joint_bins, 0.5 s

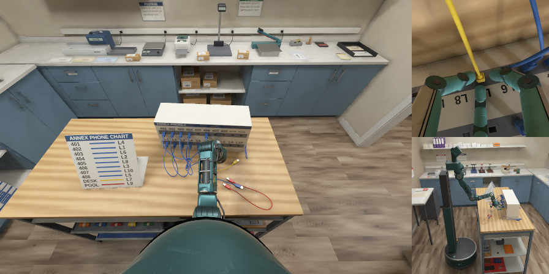R joints 1 20 84 -24 -86 -38, 633 -49 79, 74 5 -67, 45 71 55, 23, tips 0 -18 152, 22 13 153, -14 8 152. Torso joints 816. Base. Head 0 50. Camera 107 0 807, 64 0 -77, 0 -100 0

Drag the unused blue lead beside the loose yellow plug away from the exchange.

139 115 177 132 100 104 39 128 128 128 128 128 128 128 128 128 128 128 128 128 128 128
